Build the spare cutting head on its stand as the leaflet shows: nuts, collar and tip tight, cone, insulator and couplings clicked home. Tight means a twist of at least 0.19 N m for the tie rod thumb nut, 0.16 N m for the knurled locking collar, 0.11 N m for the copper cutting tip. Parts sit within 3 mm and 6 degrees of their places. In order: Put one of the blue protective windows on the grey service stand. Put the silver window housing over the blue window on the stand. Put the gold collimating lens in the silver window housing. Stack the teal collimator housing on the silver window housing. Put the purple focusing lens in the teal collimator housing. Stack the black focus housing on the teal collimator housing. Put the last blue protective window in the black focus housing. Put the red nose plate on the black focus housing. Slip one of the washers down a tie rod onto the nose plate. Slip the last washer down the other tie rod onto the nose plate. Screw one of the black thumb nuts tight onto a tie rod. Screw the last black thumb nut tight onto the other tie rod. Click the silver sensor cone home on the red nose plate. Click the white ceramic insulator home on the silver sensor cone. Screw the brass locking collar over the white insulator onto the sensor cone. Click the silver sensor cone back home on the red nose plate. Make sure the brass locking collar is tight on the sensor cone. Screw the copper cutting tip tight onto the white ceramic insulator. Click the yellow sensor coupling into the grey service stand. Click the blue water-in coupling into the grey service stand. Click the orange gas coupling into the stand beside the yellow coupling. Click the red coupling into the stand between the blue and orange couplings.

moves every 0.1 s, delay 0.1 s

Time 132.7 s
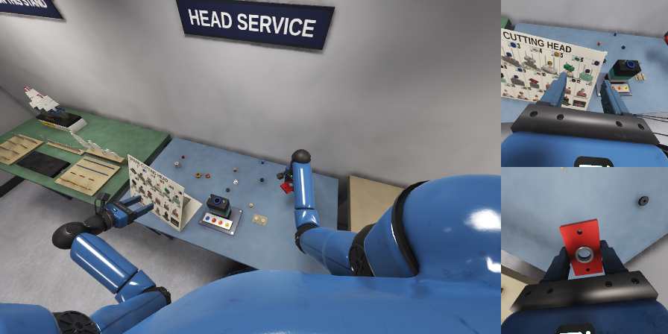C554 R552691366501600501449500586056e550647287 L392660326539558572588500452064e431651241

R452480519500514500500
R447482517500516501500
R444484513500518501500
R443486507500519501500
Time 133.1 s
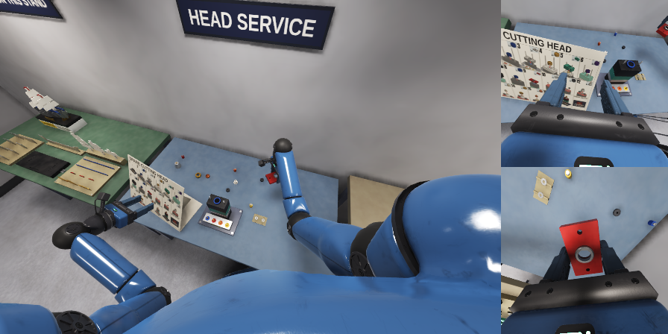C554 R526683374501600500475500597056e543643296 L392661326539558572588500452064e431651241

R443488503500519500500
R443489498500519500500
R442490494500519501500
R442492489501519501500
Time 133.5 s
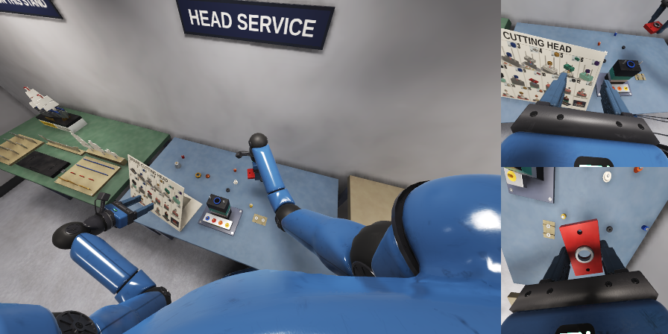C554 R500679372501600500504500600056e532638301 L392661326539558572588500452064e431651241

R444494484501518501500
R449497480500515501500
R455499479500513501500
R463501480500510500500
